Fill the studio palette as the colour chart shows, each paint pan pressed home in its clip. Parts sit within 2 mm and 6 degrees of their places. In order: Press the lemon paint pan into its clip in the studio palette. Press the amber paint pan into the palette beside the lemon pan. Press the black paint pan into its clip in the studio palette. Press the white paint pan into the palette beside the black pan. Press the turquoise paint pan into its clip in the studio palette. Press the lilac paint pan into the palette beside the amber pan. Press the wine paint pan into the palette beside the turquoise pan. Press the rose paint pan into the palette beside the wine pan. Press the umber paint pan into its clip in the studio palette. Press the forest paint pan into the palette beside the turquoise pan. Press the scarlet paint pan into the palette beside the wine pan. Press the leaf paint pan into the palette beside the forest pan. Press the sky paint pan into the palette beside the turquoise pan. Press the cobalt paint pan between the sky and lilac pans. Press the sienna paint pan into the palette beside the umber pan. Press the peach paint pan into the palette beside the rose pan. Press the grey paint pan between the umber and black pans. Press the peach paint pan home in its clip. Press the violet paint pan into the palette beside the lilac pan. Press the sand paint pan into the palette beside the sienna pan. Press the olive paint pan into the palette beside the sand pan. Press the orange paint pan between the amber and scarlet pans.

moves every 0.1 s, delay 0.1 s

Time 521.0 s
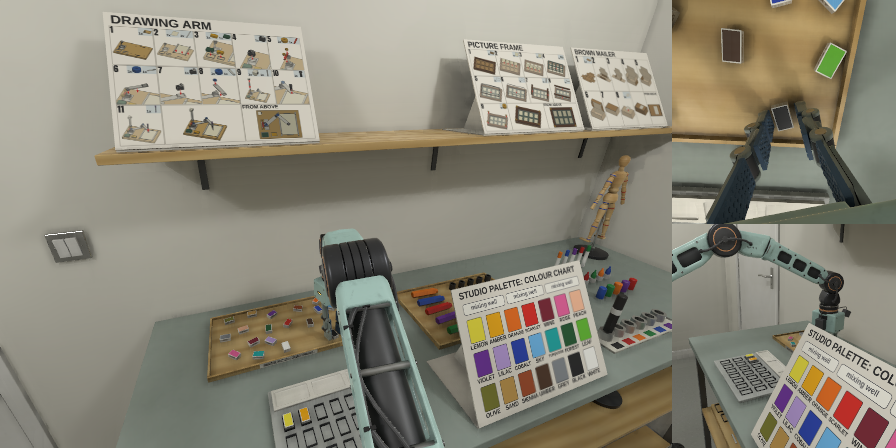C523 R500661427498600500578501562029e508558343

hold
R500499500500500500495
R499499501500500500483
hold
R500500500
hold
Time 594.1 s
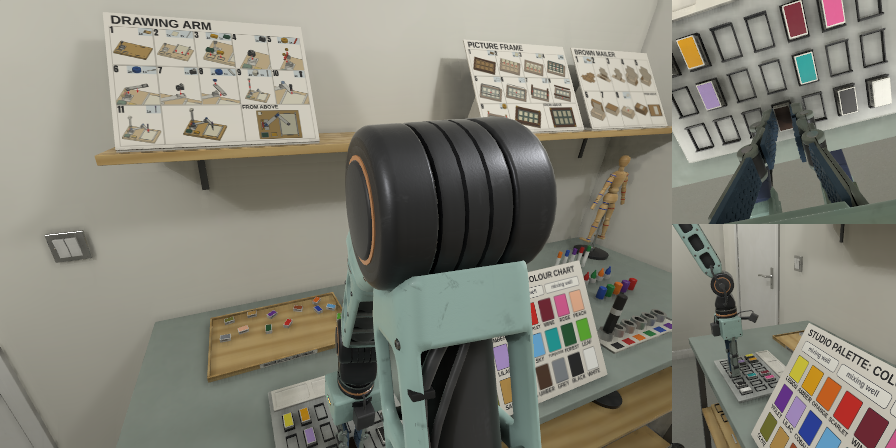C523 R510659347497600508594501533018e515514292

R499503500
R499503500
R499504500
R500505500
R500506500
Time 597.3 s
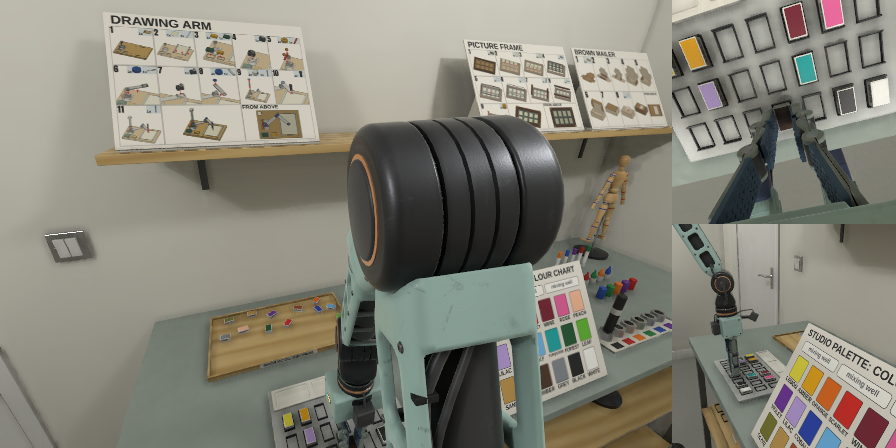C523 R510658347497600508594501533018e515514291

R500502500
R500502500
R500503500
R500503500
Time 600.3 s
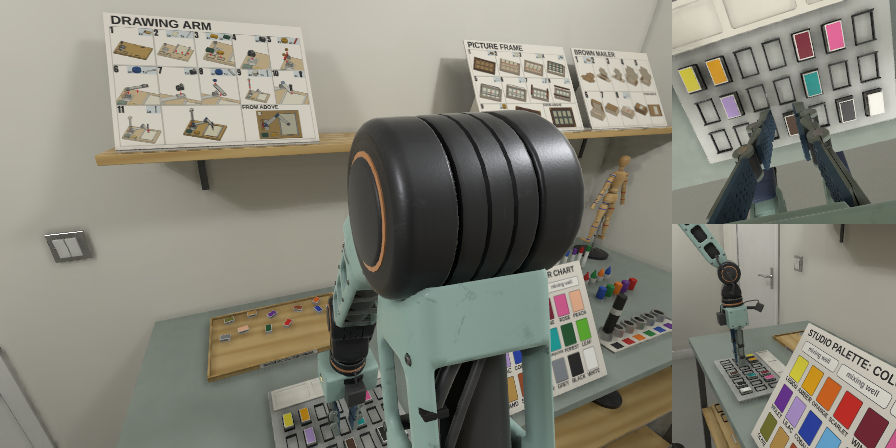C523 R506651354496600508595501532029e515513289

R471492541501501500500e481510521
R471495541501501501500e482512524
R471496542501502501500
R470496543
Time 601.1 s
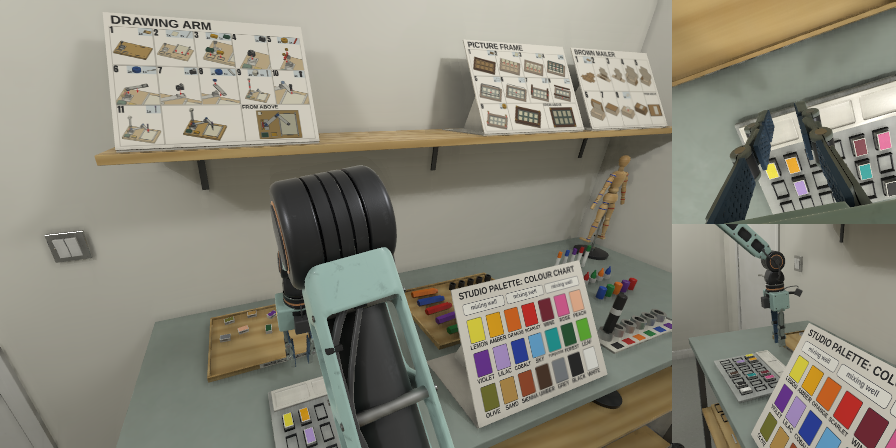C523 R480646390496599510596501529029e500525310

R471501542501501500500
R472503543502501500500
R472504543502501501500
R472504544502502501500
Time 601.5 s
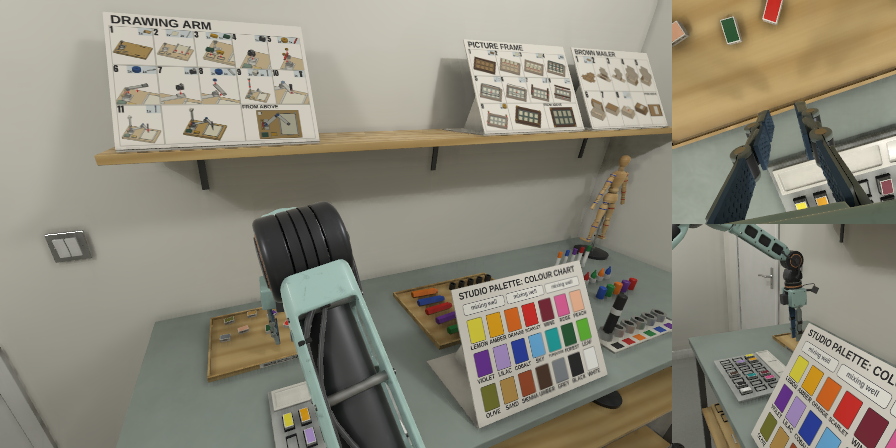C523 R467647409497599511596500527029e492538322

R473507544502502501500
R473511542
R477516536502501501500
R481521528
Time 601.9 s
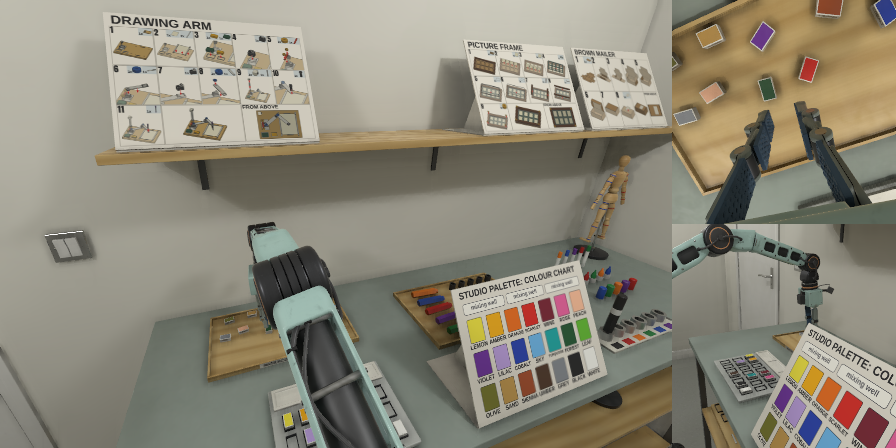C523 R455651427497599511597500525029e486559336

R488519516
R495515506
R499509501
R500508500
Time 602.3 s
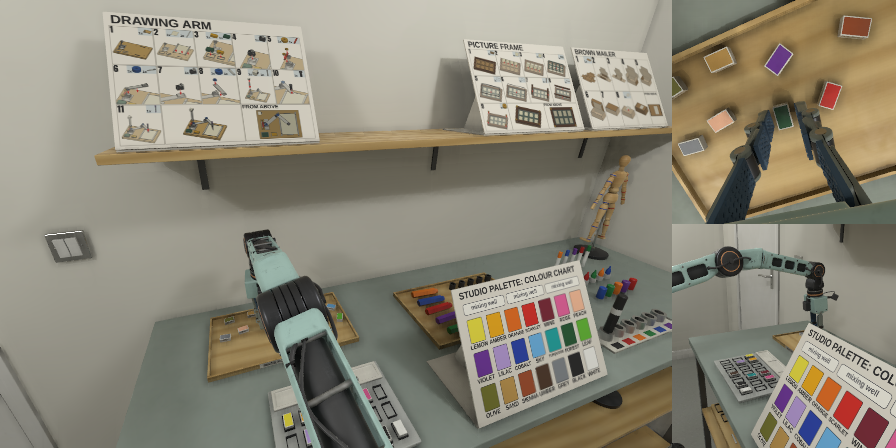C523 R451658432496599512597501524029e485575342

R500507501
R499505501
hold
R500501500
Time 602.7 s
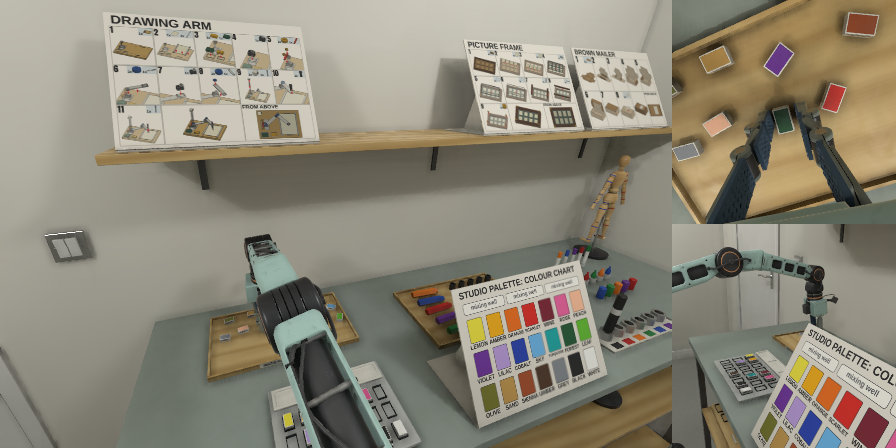C523 R451661432496599513597501524029e484576342

hold
hold
R500499499500500500495
R500499498500500500483
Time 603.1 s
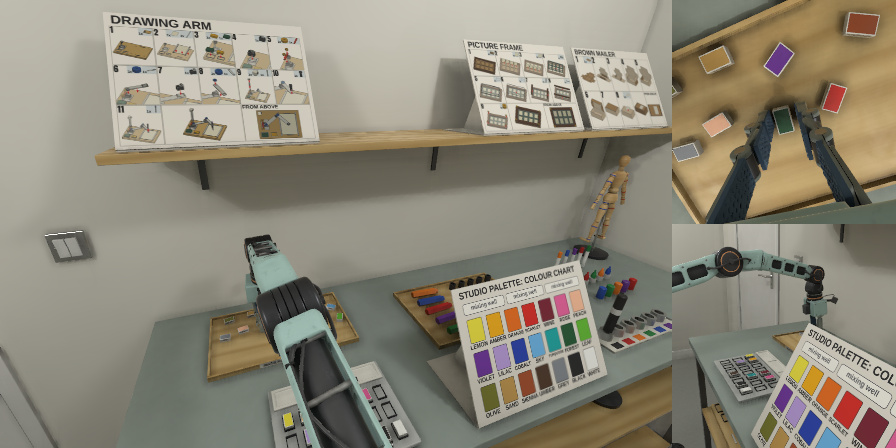C523 R451661432496599513597501524029e484576342

hold
hold
hold
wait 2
R500494500500500500490
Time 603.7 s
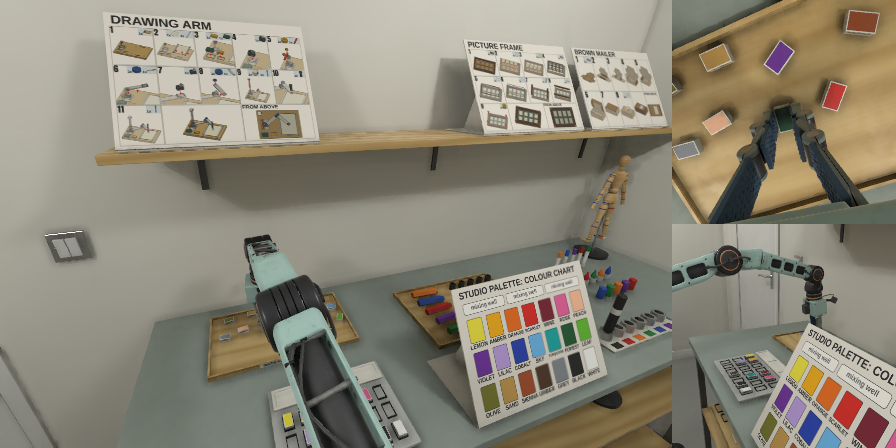C523 R451661432496599513597501524018e484575342

R502487498
R510480491
R519477483
R527480475500499500500
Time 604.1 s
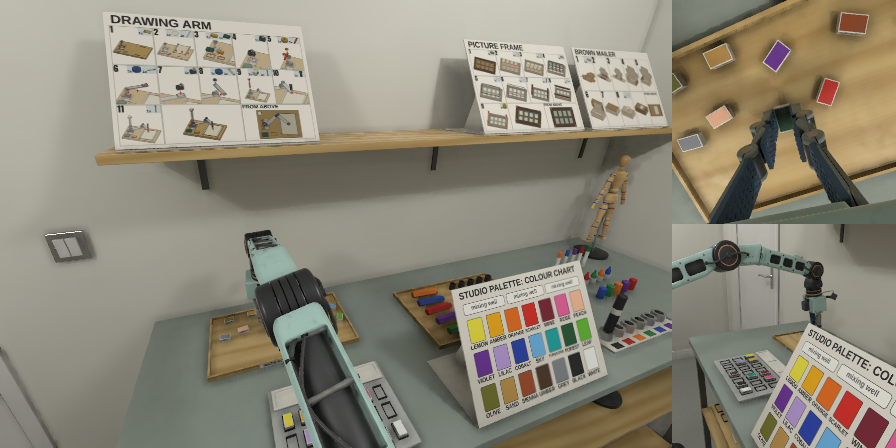C523 R453656430496599513597501524018e485568339

R532486469499498500500
R534490466
R535492464499499499500
R537494465499499499500
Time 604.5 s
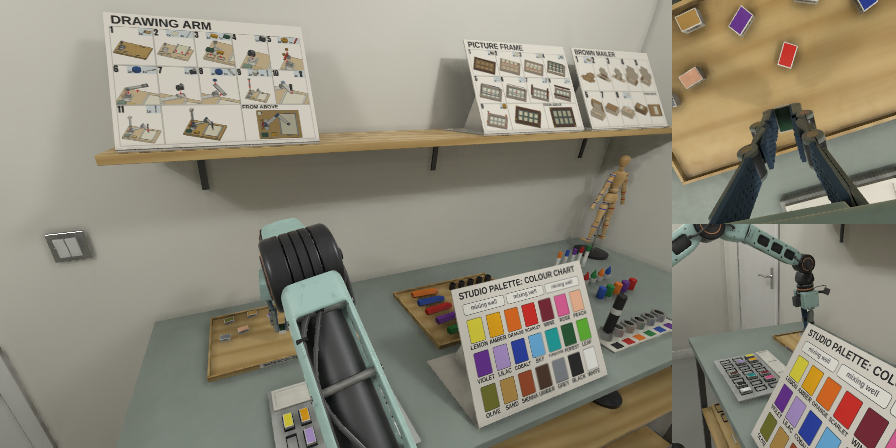C523 R466649418495599514597502526018e491546329

R538495466499499499500
R536495467499498499500
R535496467
R536497467499499499500
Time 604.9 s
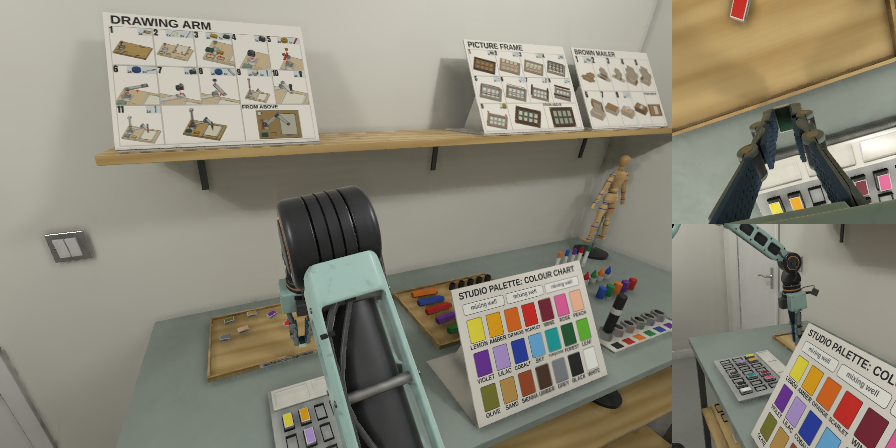C523 R482646403495599514596501528018e500531318

R537498467
R537499468499499500500
R537500467499498500500
R537502467499498499500
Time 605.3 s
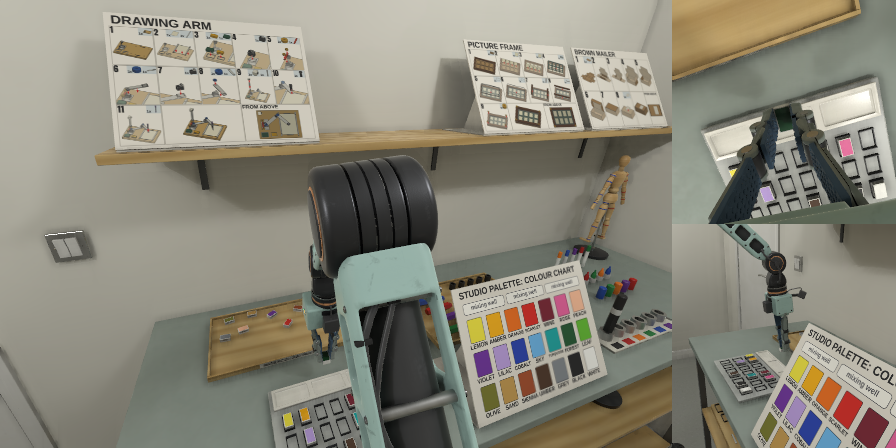C523 R498645388495599514595501530018e509522308

R536504466
R535506467499499499500
R534508469
R530515473499499500500
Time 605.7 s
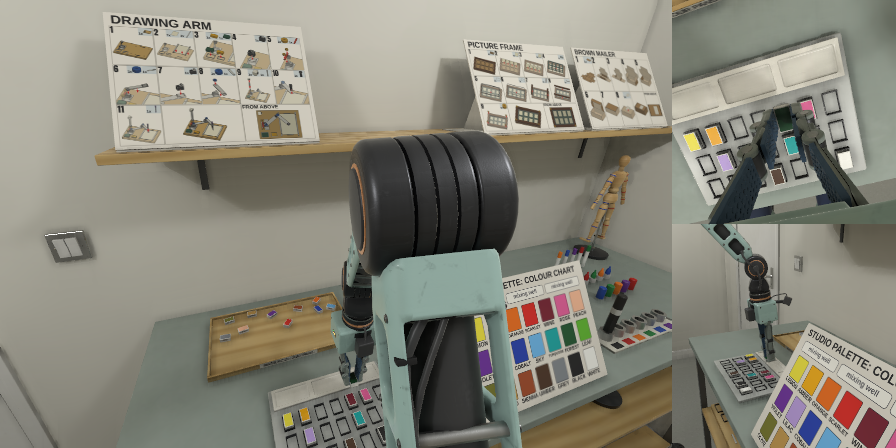C523 R514647374495599513595500532018e516516298

R523520478
R513520487
R505515496500500499500
R501509500
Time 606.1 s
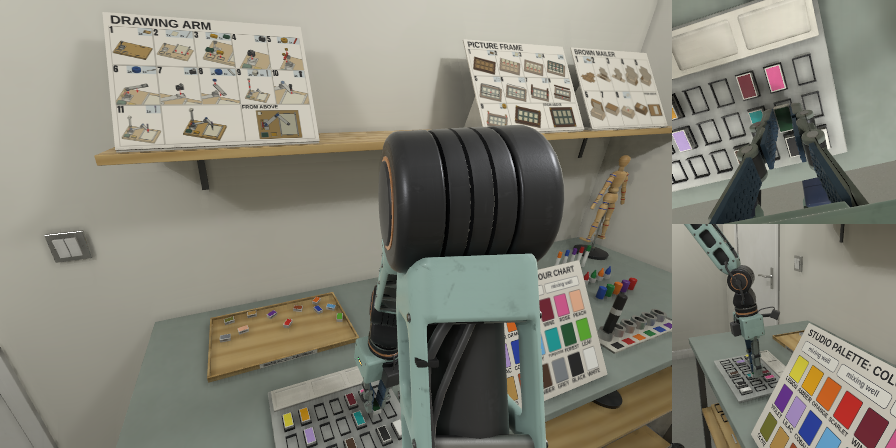C523 R524654364495599513594501533018e520516298

R500505500
R499503500
hold
hold
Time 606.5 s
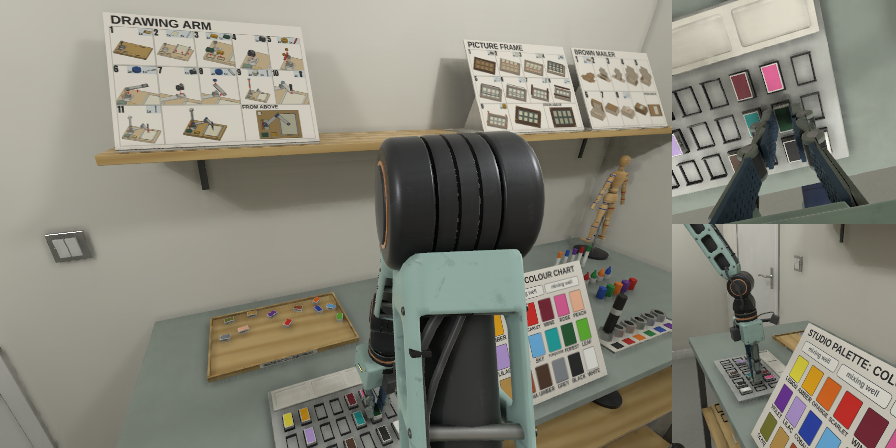C523 R524657364495599513594500533018e520517300

hold
R500501500
R500502500
R500502500
R500502500
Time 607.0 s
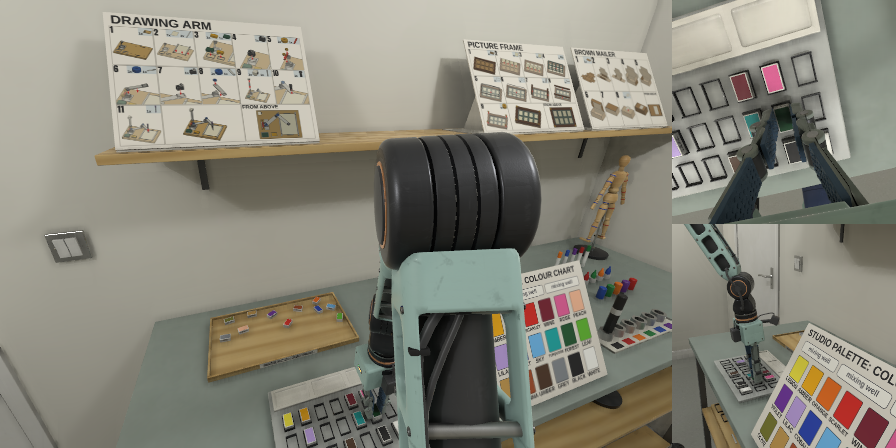C523 R524658364495599513594500533018e520517300

R500503499
hold
R500502500
R500502500
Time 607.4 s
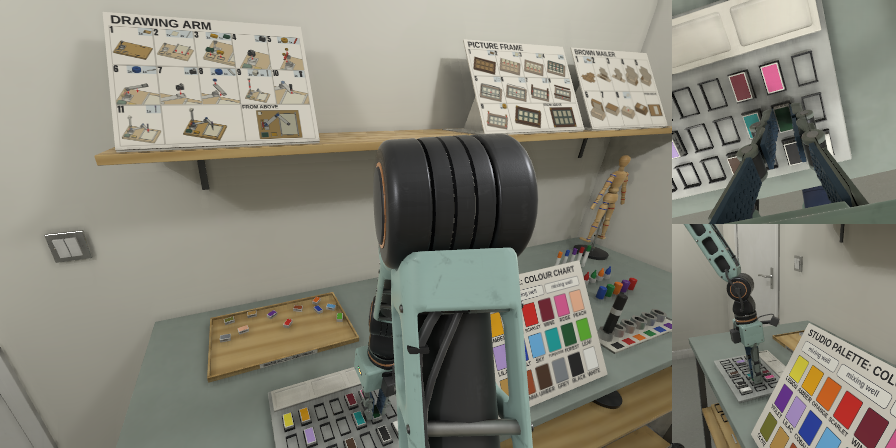C523 R524659364495599513594500533018e520517301

R500503499
R500503499e497501502
R500503500e497502503
R500505500e498502504
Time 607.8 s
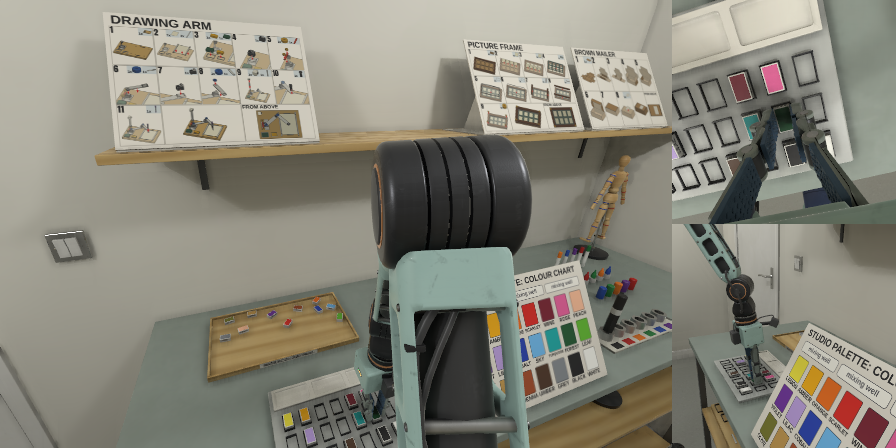C523 R524660364495599513594500533018e520517302

R501506500e499502504
Re499502504
R501507500
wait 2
R500505500
R500503500
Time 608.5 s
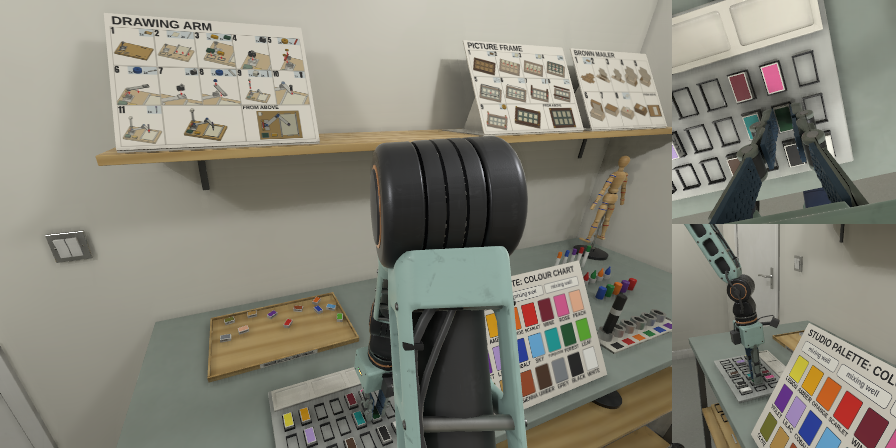C523 R524660365495599513594501533018e519518303

R500501499
R500500499
hold
R500500500
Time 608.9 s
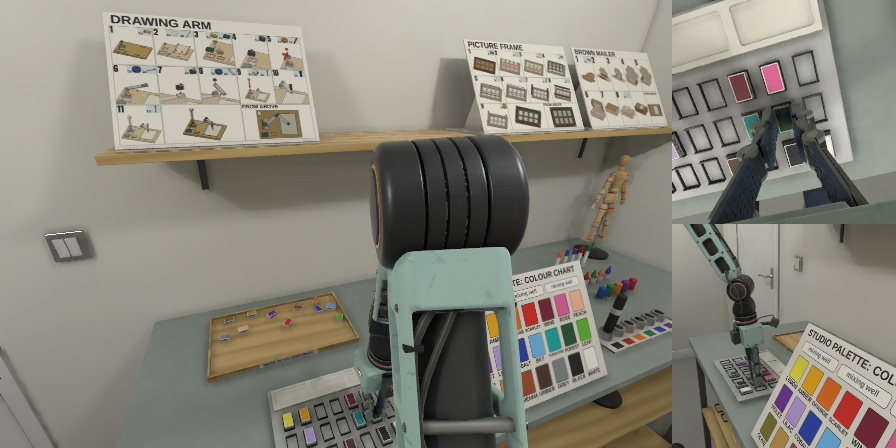C523 R524660364495599513594500533018e519517302

hold
hold
R500500500500500500514
R500500500500500500506
hold
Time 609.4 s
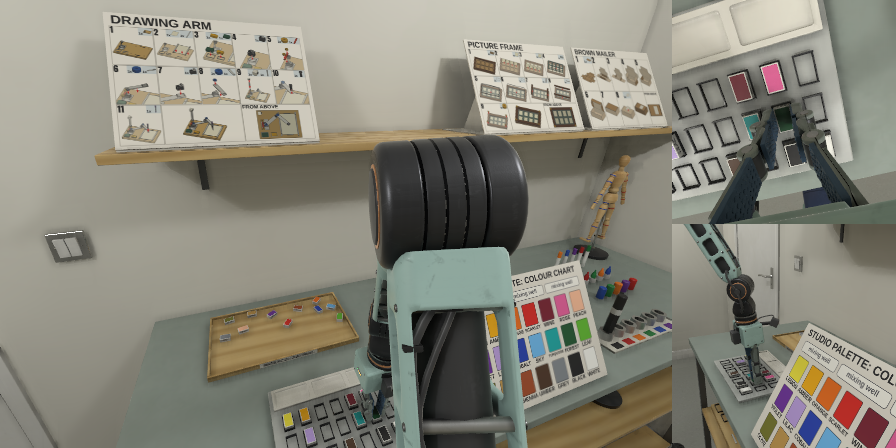C523 R524660364495599513594500533018e519517302

R500500500
hold
hold
R500494501
R499487502
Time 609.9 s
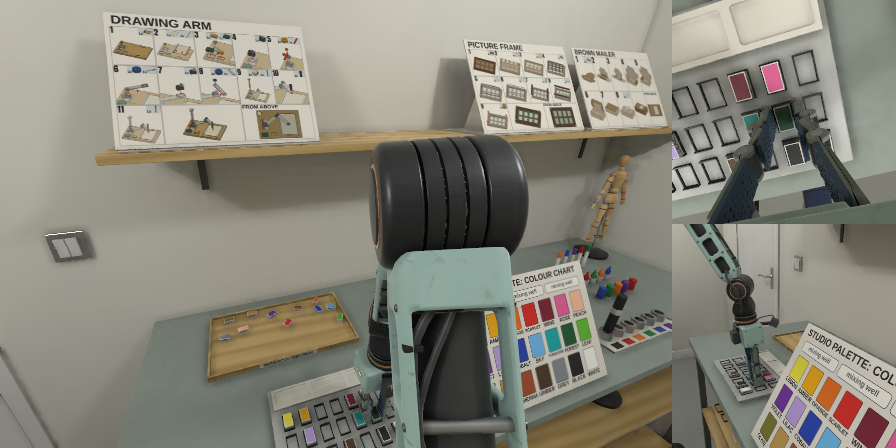C523 R524659364495599513594500533024e519517302

R493481510500502500500
R486478520500505500505
R478482529500507500500
R473487534500509500500
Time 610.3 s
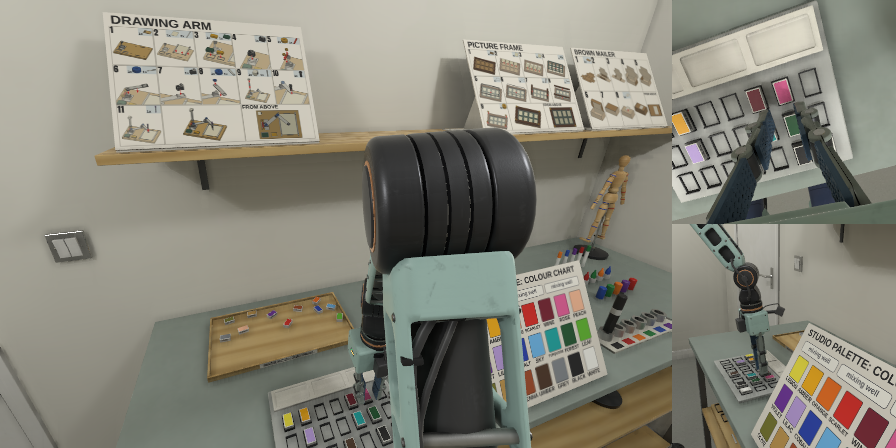C523 R520651370496599513596500528029e518516298

R470491536501509500500
R470493536501509500500
R470495535501509501500
R470497536501509501500
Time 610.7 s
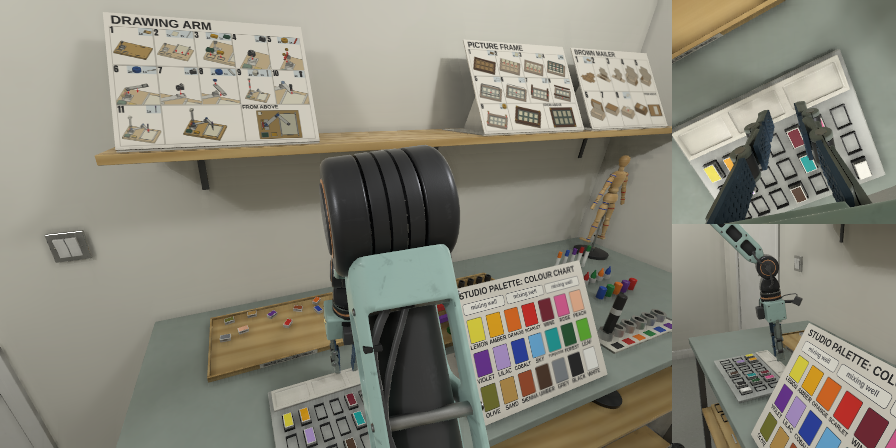C523 R507647386498599514599500515029e510520305

R470498537501509501500
R470499536501509500500
R471499536501509500500
R470500536502509500500
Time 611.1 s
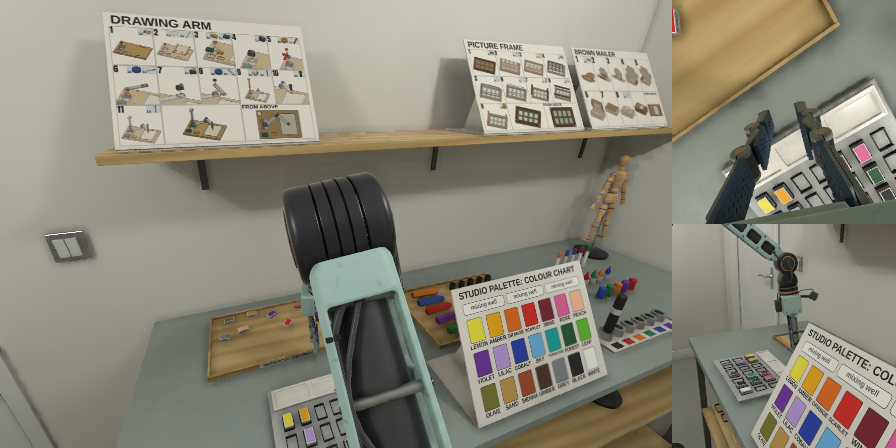C523 R494646401500599514600500501029e501528315

R471501535502509501500
R471501536501509501500
R471503537501509500500
R471506537502509500500
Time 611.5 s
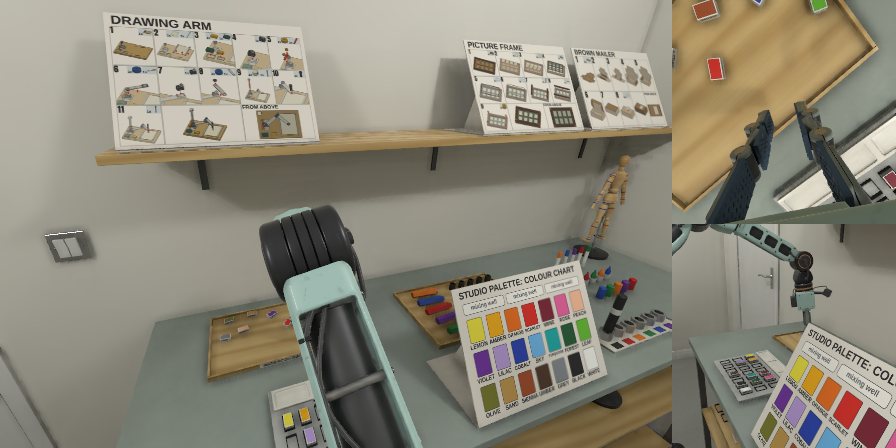C523 R481646417502599515599500486029e493540325

R471508537502509501500
R472510537502509501500
R476517532501507501500
R480521525501504501500
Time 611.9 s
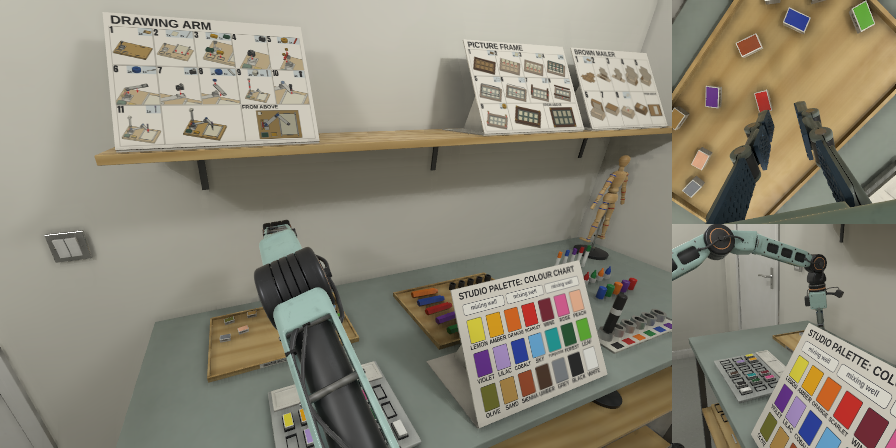C523 R469650432504599516596500473029e487560337

R489519514
R496514506
R500509502
R501508501501500500500
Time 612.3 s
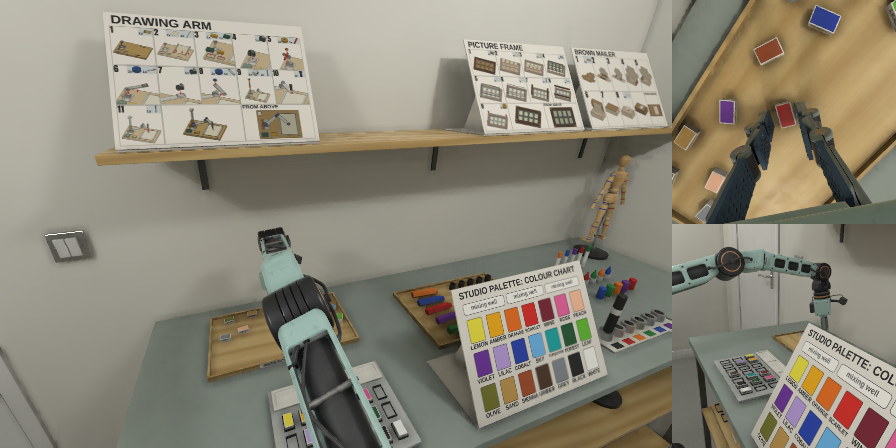C523 R465658437504599516596501471029e487577344

R500507501
R500505500
R500503500
hold
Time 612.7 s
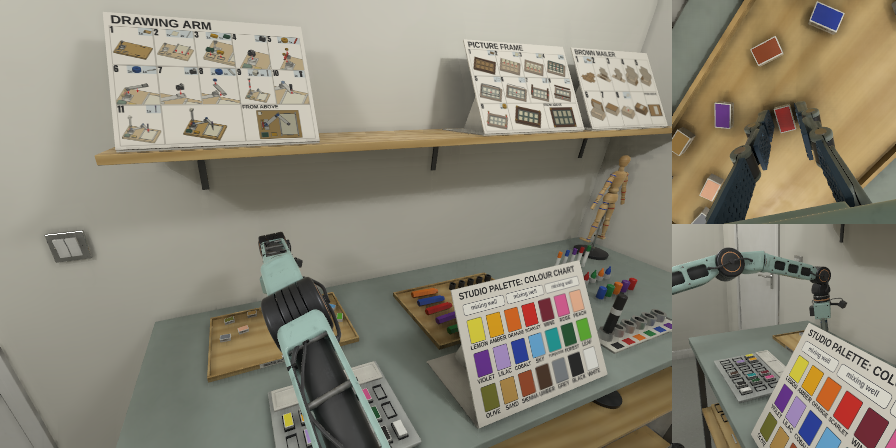C523 R465661437504599516596501471029e486577343

hold
hold
R500500500500500500495
R501499500
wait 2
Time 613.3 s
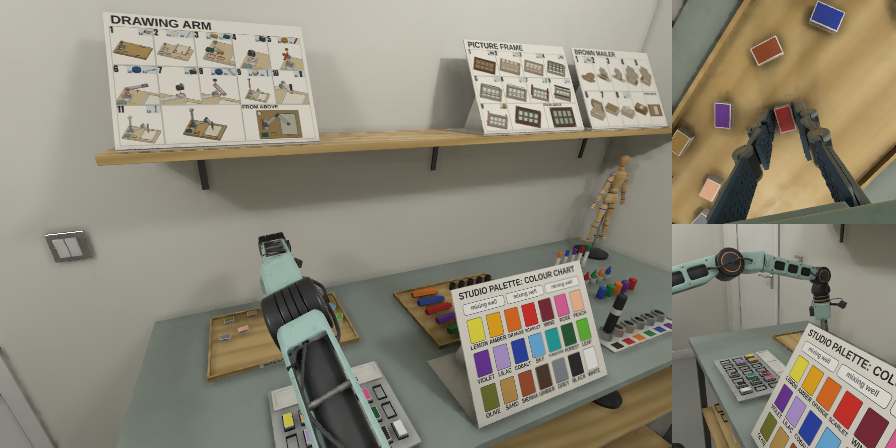C523 R465661437504599516596501471024e486577343

R500500500500500500488
hold
hold
hold
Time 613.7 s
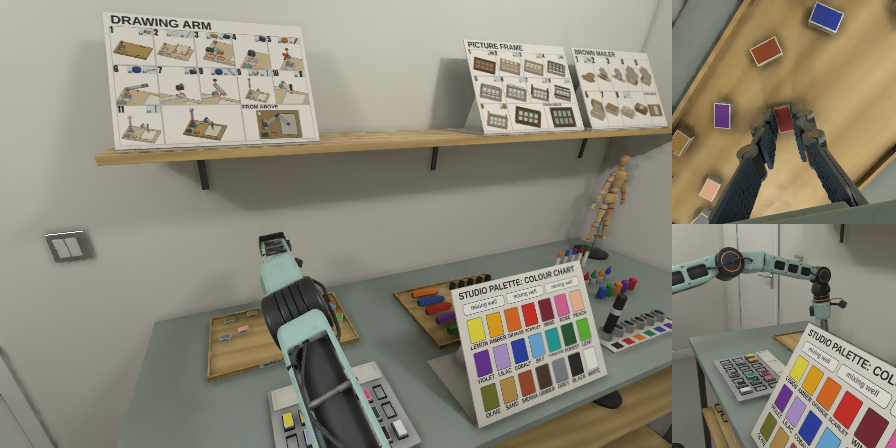C523 R465661437504599516596501471019e486577343

hold
R500500500500500500490
hold
hold
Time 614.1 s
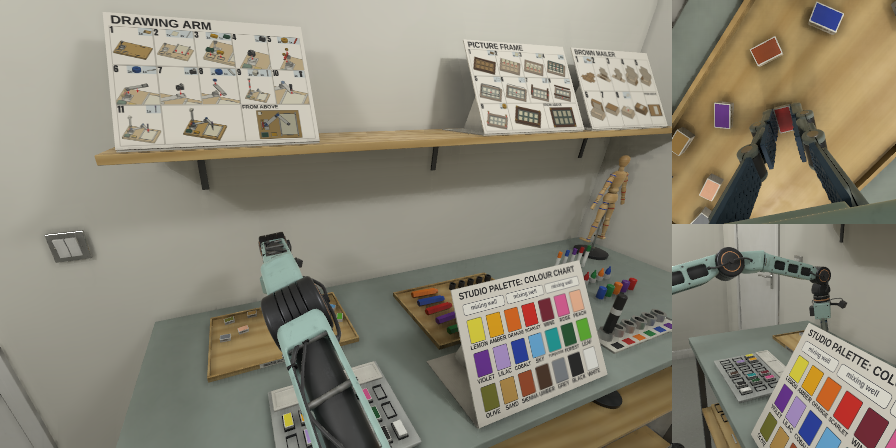C523 R465661437504599517596501471018e486577343

R500494500
R501487498
R507479489500497500500
R513476478500493500500
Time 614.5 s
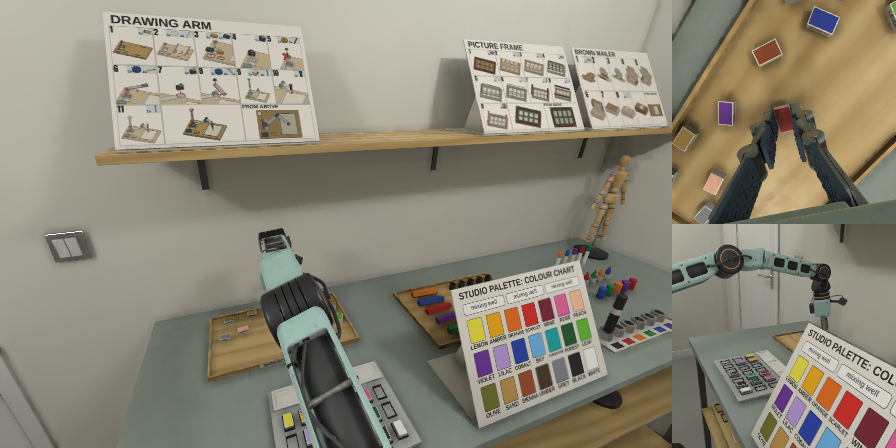C523 R466657436504599517596501471018e486575343

R518477466500490500500
R522482458499489499500e505442466
R524489455499489499500e508450466
R526493454499489499500
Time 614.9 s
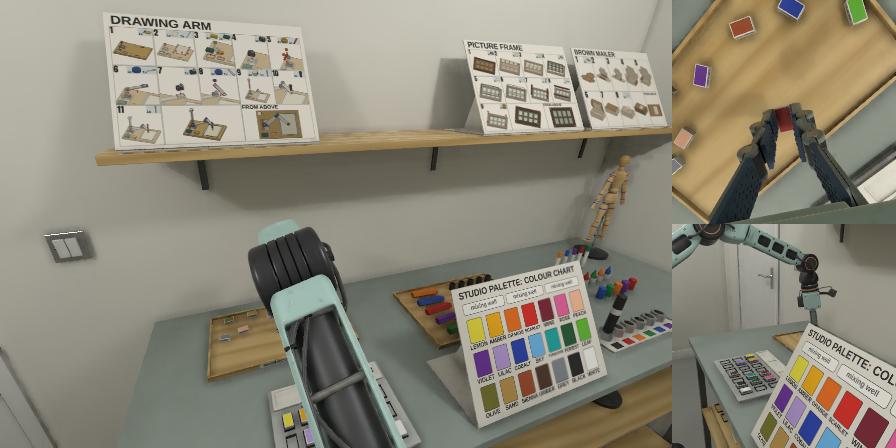C523 R474648422501598518599501486018e488550330

R526495456498489499500
R525496456498489499500
R525498456498489499500
R524499455499489500500
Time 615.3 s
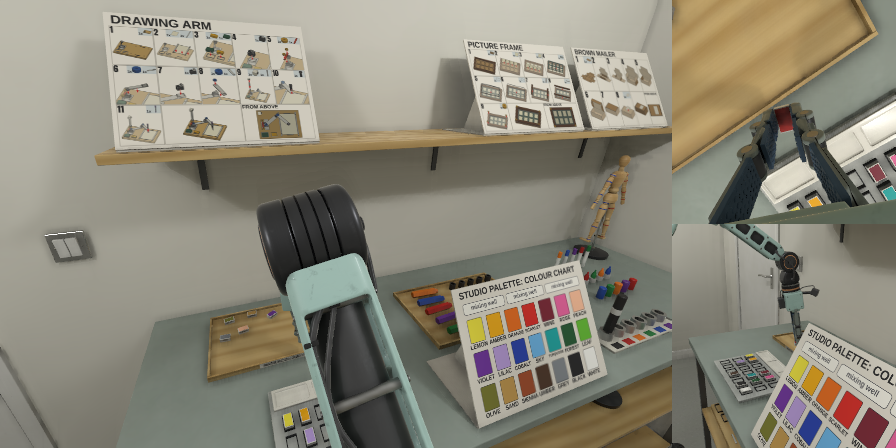C523 R485646402499598518600501504018e495532316

R523501456499488500500
R523503457499488499500
R523505458499489499500
R522508459499490500500
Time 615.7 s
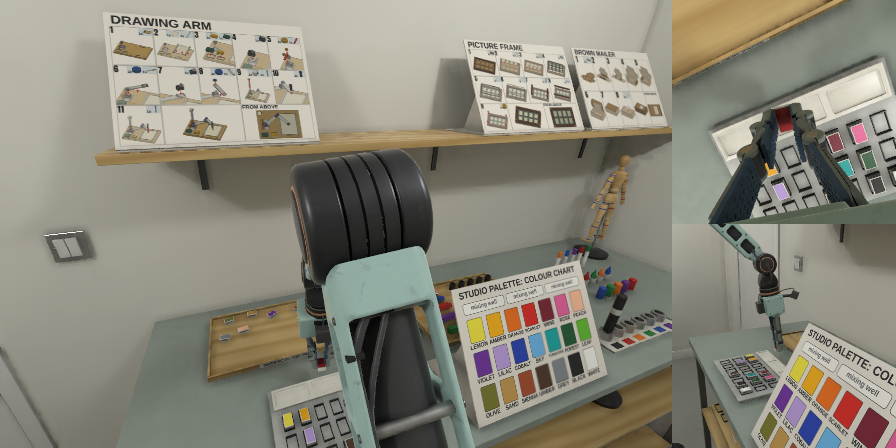C523 R495646384496598518598500521018e505521304

R520516464499491500500
R516522473499493499500
R508521485
R503515494499499500500
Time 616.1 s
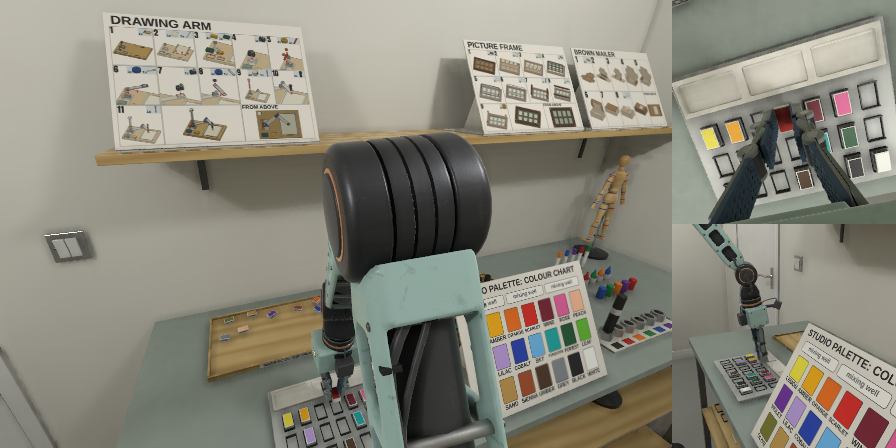C523 R502654370494598517594500533018e511517298

R501509498
R500505500
R500503500
hold
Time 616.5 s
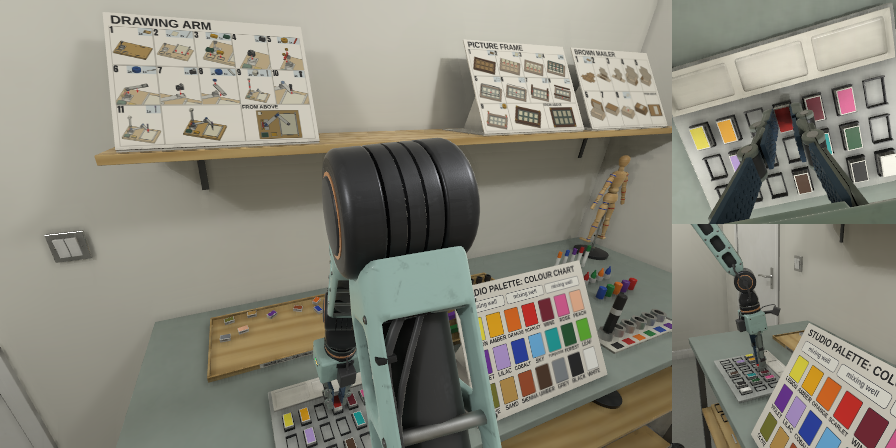C523 R503657369494599516594501533018e511518301

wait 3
R500501501
R500502501
R500502500
R500502500
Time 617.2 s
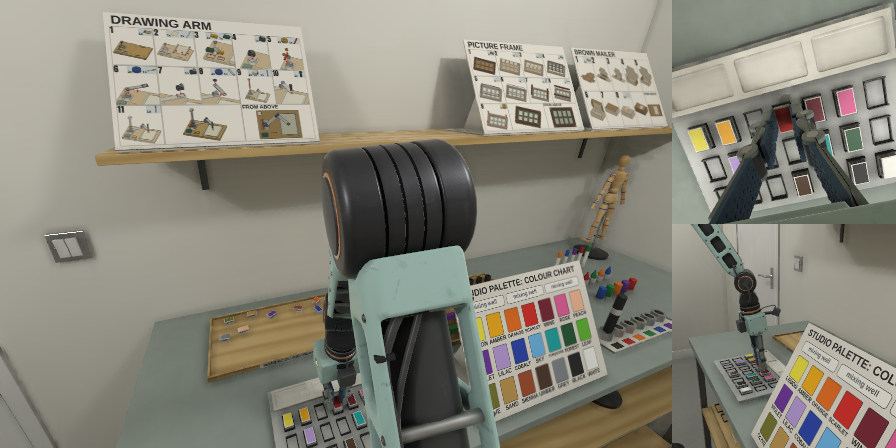C523 R503658369494599516594501533018e511518302

R500502500
R500502500
R500502500
R500503500
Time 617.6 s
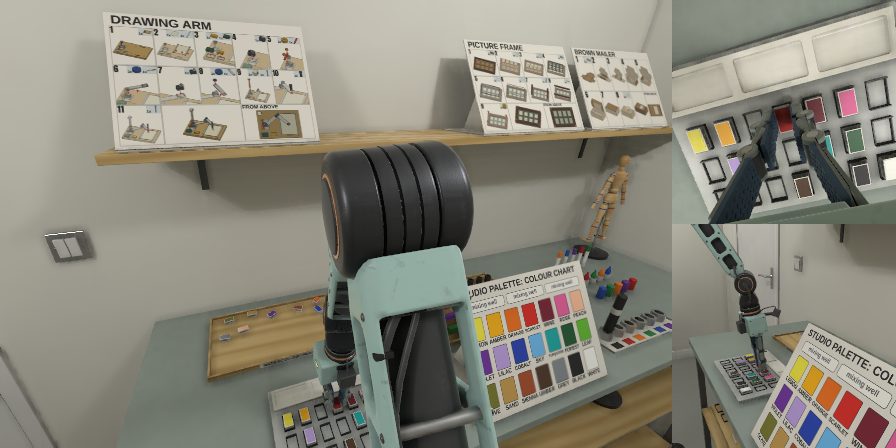C523 R503659369494599516594501533018e511519302

R500503500
R500503500
R500504500
R500505500
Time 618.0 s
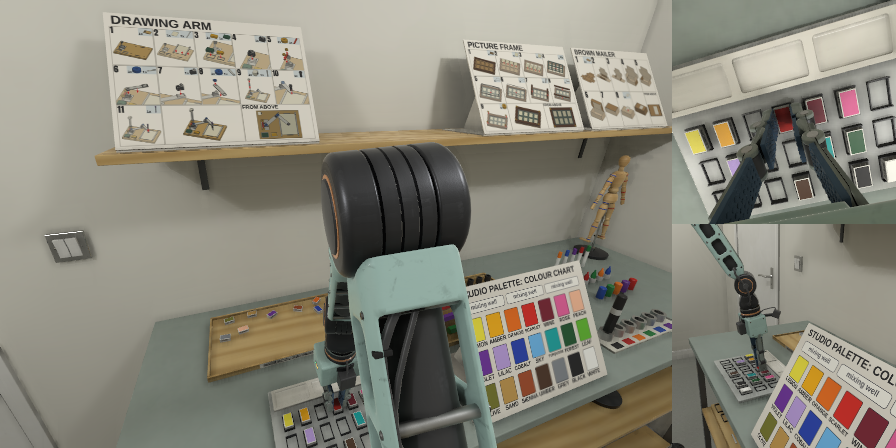C523 R503660369494599516594501533018e511519303

R500506500
R500507500
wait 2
R500504500
R500502500
R500501500
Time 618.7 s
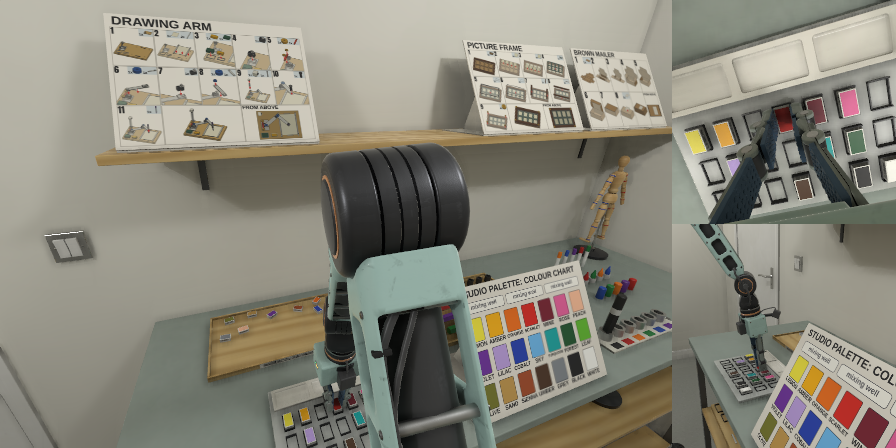C523 R503660370494599516594501533018e511519304

R500500500
hold
R500499500
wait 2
R501499500500500500514
R501499500500500500506
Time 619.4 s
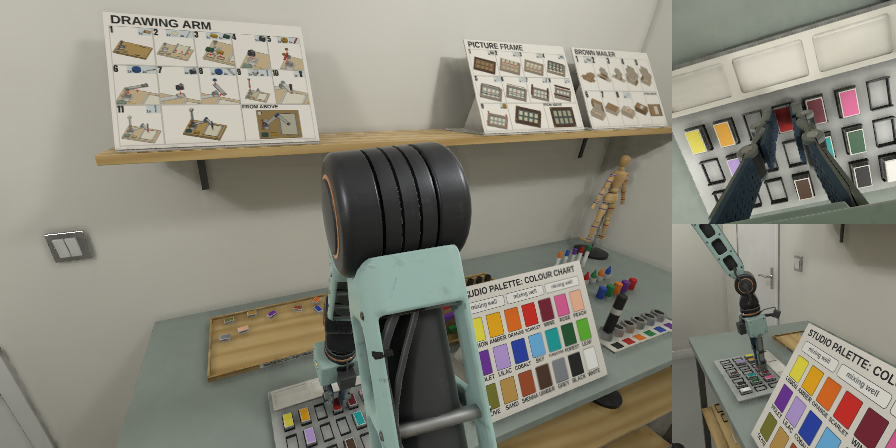C523 R503660369494599516594501533018e511519303

hold
hold
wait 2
R500495500
R500488502
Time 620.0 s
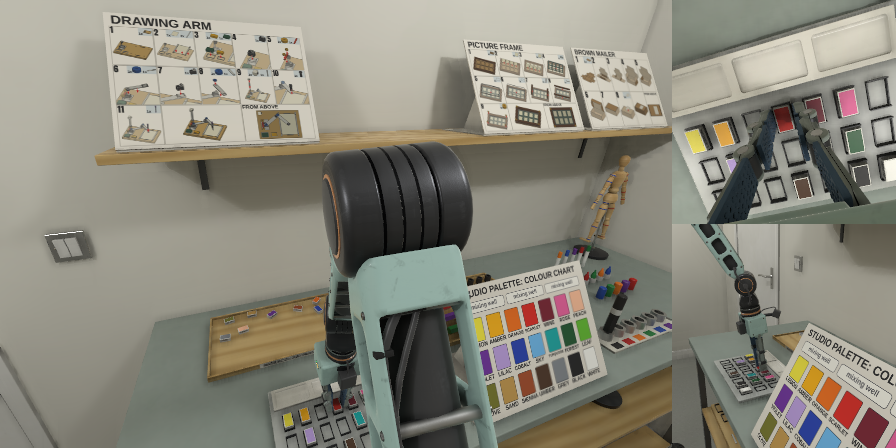C523 R503659369494599516594501533024e511519303

R500481512500502499500
R501477523499504499503
R500479536499505500500
R502485544499506500500
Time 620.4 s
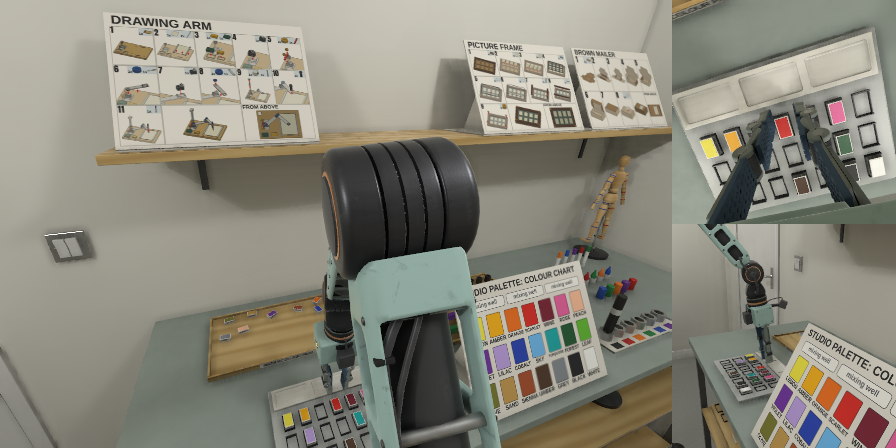C523 R503650376495599515596500530027e511518301

R502491548499507500500
R502494549500507500500
R503496549500507500500
R503498548500507500500
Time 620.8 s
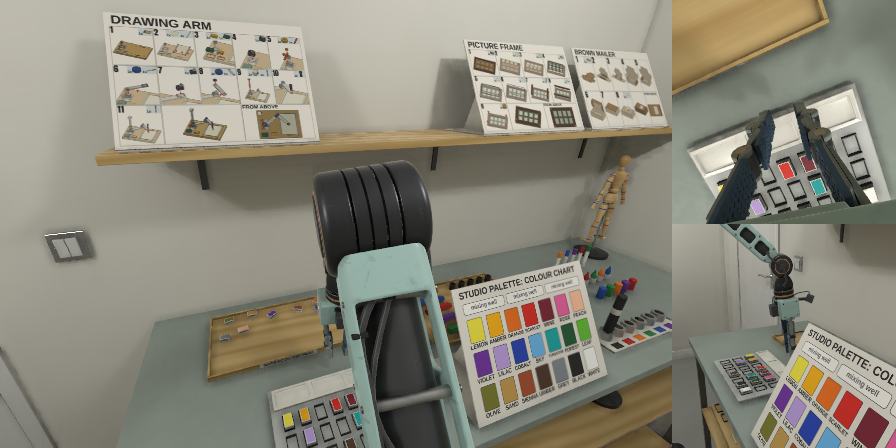C523 R504646397496599514598501520027e508524312

R502499548500507500500
R502500547500506500500
R502501548500506500500e495534532
R501503548500507500500
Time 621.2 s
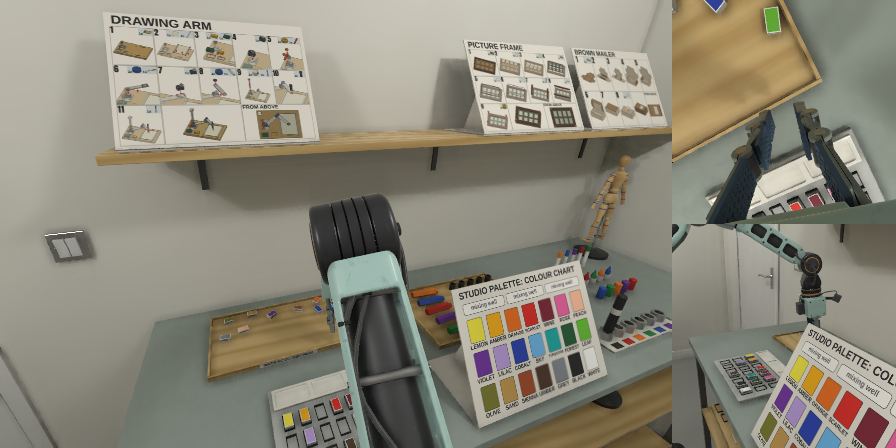C523 R505646418498599512600501510027e506536327

R501505548500507500500
R502508546501506500500
R501515540501505501500
R500520531501504501500
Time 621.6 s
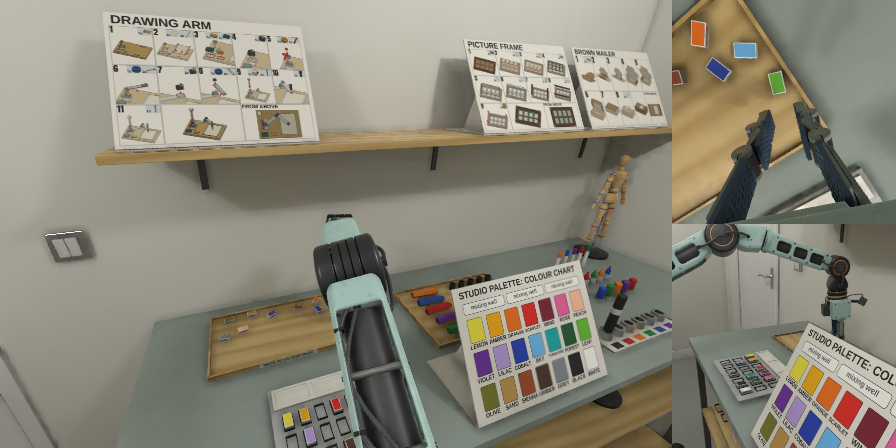C523 R506649438500599511600500500027e506556342

R500519517
R500515506
R500510502
R500509501
